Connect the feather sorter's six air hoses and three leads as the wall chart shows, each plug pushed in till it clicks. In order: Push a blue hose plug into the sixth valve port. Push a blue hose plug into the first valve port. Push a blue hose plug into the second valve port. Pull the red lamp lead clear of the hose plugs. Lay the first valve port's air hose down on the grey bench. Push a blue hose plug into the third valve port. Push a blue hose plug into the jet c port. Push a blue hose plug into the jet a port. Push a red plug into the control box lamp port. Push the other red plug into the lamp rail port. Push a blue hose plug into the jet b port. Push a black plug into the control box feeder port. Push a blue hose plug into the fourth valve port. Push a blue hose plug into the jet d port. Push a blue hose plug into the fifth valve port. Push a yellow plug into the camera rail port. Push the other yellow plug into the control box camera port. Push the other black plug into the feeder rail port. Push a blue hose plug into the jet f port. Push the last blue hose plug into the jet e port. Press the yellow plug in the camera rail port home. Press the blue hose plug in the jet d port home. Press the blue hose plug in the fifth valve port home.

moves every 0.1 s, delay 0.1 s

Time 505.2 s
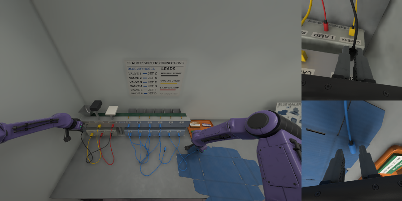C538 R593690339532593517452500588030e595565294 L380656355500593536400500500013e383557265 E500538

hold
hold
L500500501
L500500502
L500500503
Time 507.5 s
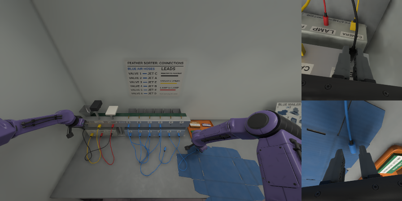C538 R593689339532593517452500588030e594566294 L380656361500594535400500500013e386560270 E500538

L499500509
L499500510
L499500510
L499500510
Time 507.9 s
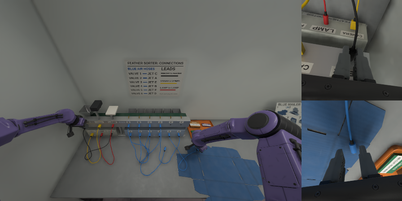C538 R593689339532593517452500588030e594566295 L379656362501594535400500500013e386561272 E500538

L499500510
L499500510
hold
hold
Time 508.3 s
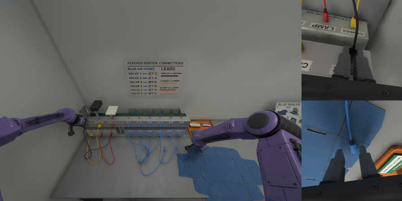C538 R593689339532593518452500588030e594566295 L379656364501594535400500500013e387562273 E500538

hold
L499500506
L499500504
L499500502e497501496
L500500500
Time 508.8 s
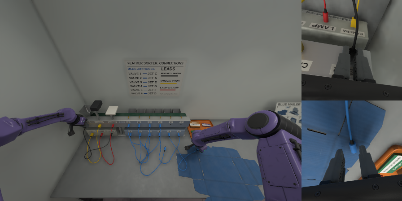C538 R593689339532593517452500588030e594566295 L379656364500594535400500500013e387562273 E500538

L500500498
L500500497
hold
hold
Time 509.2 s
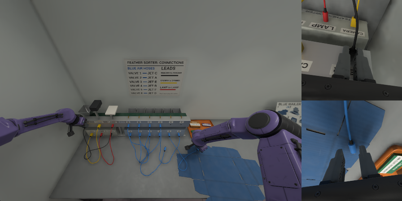C538 R593689338532593517452500588030e595565294 L380655363500593536400500500013e386561271 E500538

hold
hold
L500500498499500500515
L500500499
hold
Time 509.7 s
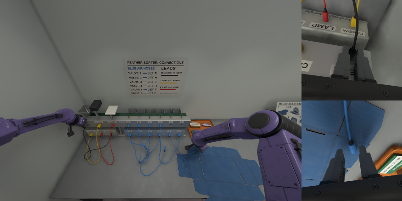C538 R593689338532593517452500588030e595565294 L379655362500593536400500500027e386561271 E500538

hold
L500499500
L500495498
L500489495
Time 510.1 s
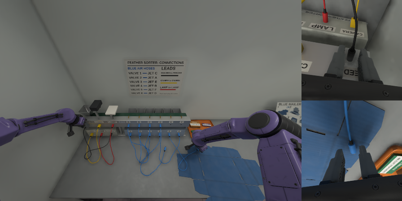C538 R593689339532593517452500588030e595565294 L379655363500594535400500500028e386561271 E500538

L500481491
L503476488
L509476483496500500500
L517479479492501500500
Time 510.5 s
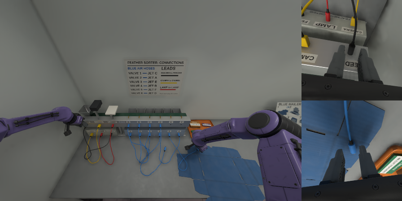C538 R593689339532593517452500588030e595565294 L380648359500593536400500500028e385557267 E500538

L524482477488500500500
L528485477487500500504e507482498
L529487477489500500500
L529488477493501500510
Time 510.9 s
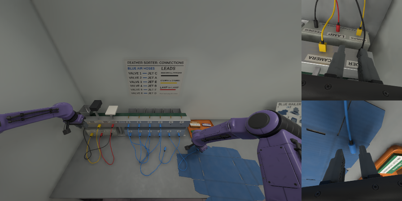C538 R593689339532593517452500588030e595565294 L388642351500597523400500500032e386549264 E500538

L529489477495500500500
L530489476497500500515
L531490477497500500500
L531491477498500500519
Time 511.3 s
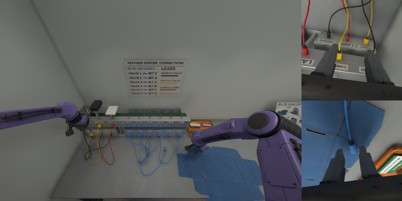C538 R593689339532593517452500588030e595565294 L399638343500598518400500500053e389543262 E500538

L530493478e506485491
L529494479499500499515
L526496481
L523497484499500500507
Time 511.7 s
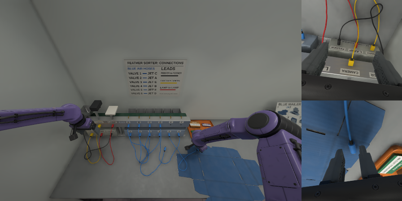C538 R593689339532593517452500588030e594565294 L410636336500599517400500500087e391536258 E500538

L518498488499500500500
L514499491
L508500495
hold
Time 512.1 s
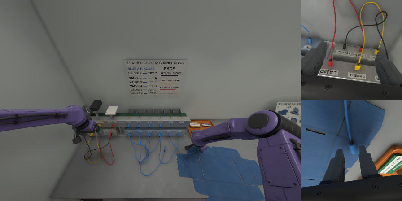C538 R593689339532593517452500588030e594565294 L416635331500599516400500500094e394533257 E500538

hold
hold
R501502501500500500496
R502504501
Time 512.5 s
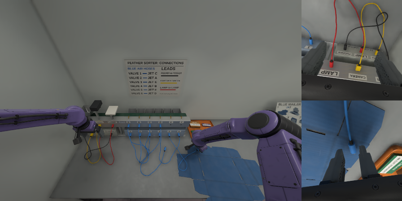C538 R593689339532593517452500588030e595565294 L417635331501599516400501500094e394532257 E500538

R502508501
R502510502
R503511502501500500500
R503510502
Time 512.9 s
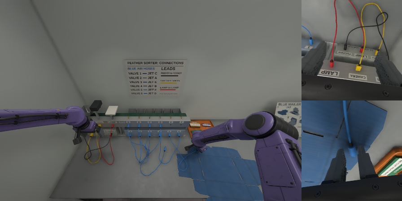C538 R594692339532593517452500588026e594567295 L417635331501599516400501500094e394532257 E500538

R503507501
R502506500
hold
hold
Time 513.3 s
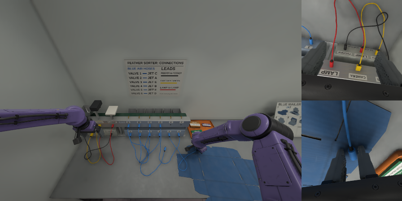C538 R595695339532593518452500588026e593570295 L417635331501599516400501500094e394532257 E500538

R500501501500500500474
hold
hold
hold
hold
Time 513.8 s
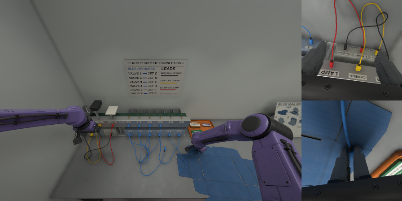C538 R595695340532593518452500588013e594570296 L417635331501599516400501500094e394532257 E500538

hold
R499496500500499500500e504497498
R499491500500497500500
R498483500500494500500
R496477499500492500500
R492472498500490500500
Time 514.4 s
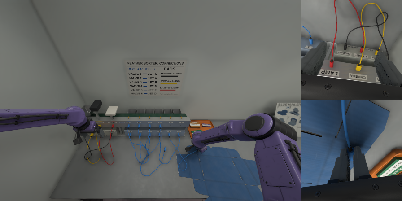C538 R594693339531593519449500586013e595568294 L417636331501599515400501500094e394532257 E500538

R490471498500487500500
R487472499500485500500e507477489
R485474500500484500500
R483476501500484500500
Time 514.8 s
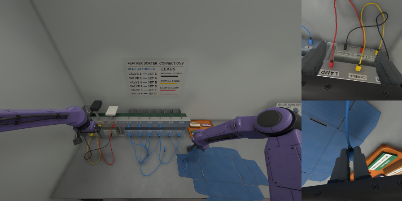C538 R591682339528593524436499577013e597559291 L417636331501599516400501500094e394532258 E500538

R482477503500484500500
R482479504500484500500
R481480504500484500500
R480481505500484500500e502489493
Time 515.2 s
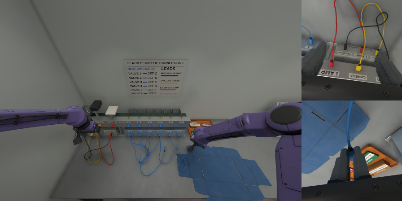C538 R585673340522593529422499562013e598552288 L417635331501599516400501500094e394532257 E500538

R480482506500484500500
R480483506500484500500
R481484507500484500500
R481485508500484500500
